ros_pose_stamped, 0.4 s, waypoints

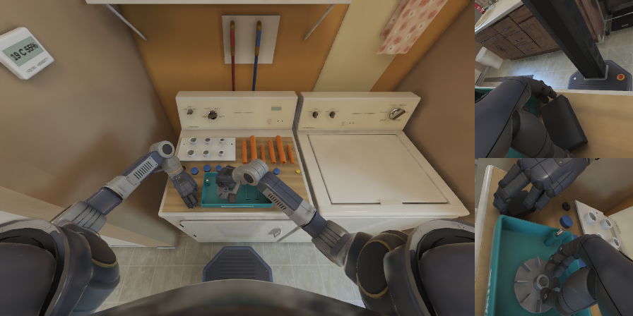R 405 50 978, 0 0 -100, 50 87 0, 23, tips 15 28 124, 24 66 126, 6 66 125, -10 43 56, -22 42 51. L 368 222 953, 0 0 -100, 78 63 0, 87, tips 15 4 125, 24 -98 126, 6 -98 125, -10 -40 66, -21 -39 60. Base. Head 0 55. Camera 106 1 1628, 57 0 -82, 0 -100 0
right_pose: {position: {x: 0.4047, y: 0.0499, z: 0.9780}, orientation: {x: 0.259, y: 0.966, z: -0.001, w: 0.002}}
right_gripper: {position: 0.0230}
right_thumb: {thumb_x: 0.0154, thumb_y: 0.0277, thumb_z: 0.1241}
right_index: {index_x: 0.0241, index_y: 0.0656, index_z: 0.1255}
right_middle: {middle_x: 0.0062, middle_y: 0.0660, middle_z: 0.1249}
right_ring: {ring_x: -0.0099, ring_y: 0.0433, ring_z: 0.0558}
right_little: {little_x: -0.0218, little_y: 0.0418, little_z: 0.0511}
left_pose: {position: {x: 0.3685, y: 0.2215, z: 0.9531}, orientation: {x: -0.429, y: -0.903, z: -0.001, w: 0.001}}
left_gripper: {position: 0.0870}
left_thumb: {thumb_x: 0.0151, thumb_y: 0.0043, thumb_z: 0.1246}
left_index: {index_x: 0.0239, index_y: -0.0976, index_z: 0.1256}
left_middle: {middle_x: 0.0059, middle_y: -0.0977, middle_z: 0.1253}
left_ring: {ring_x: -0.0098, ring_y: -0.0402, ring_z: 0.0662}
left_little: {little_x: -0.0209, little_y: -0.0391, little_z: 0.0601}
base: {forward: 0.0000, left: 0.0000, turn_left: 0.000}
head: {pan: 0.000, tilt: 0.959}

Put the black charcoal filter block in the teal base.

right_pose: {position: {x: 0.4260, y: -0.0218, z: 1.0280}, orientation: {x: 0.235, y: 0.972, z: -0.001, w: 0.000}}
right_gripper: {position: 0.0302}
right_thumb: {thumb_x: 0.0154, thumb_y: 0.0247, thumb_z: 0.1241}
right_index: {index_x: 0.0241, index_y: 0.0696, index_z: 0.1255}
right_middle: {middle_x: 0.0062, middle_y: 0.0690, middle_z: 0.1249}
right_ring: {ring_x: -0.0098, ring_y: 0.0406, ring_z: 0.0637}
right_little: {little_x: -0.0216, little_y: 0.0392, little_z: 0.0566}
left_pose: {position: {x: 0.3685, y: 0.2214, z: 0.9494}, orientation: {x: -0.429, y: -0.903, z: -0.001, w: 0.001}}
left_gripper: {position: 0.0599}
left_thumb: {thumb_x: 0.0160, thumb_y: -0.0308, thumb_z: 0.1237}
left_index: {index_x: 0.0229, index_y: -0.0796, index_z: 0.1265}
left_middle: {middle_x: 0.0058, middle_y: -0.0790, middle_z: 0.1243}
left_ring: {ring_x: -0.0098, ring_y: -0.0402, ring_z: 0.0632}
left_little: {little_x: -0.0209, little_y: -0.0391, little_z: 0.0571}
base: {forward: 0.0001, left: -0.0001, turn_left: 0.000}
head: {pan: -0.002, tilt: 0.959}
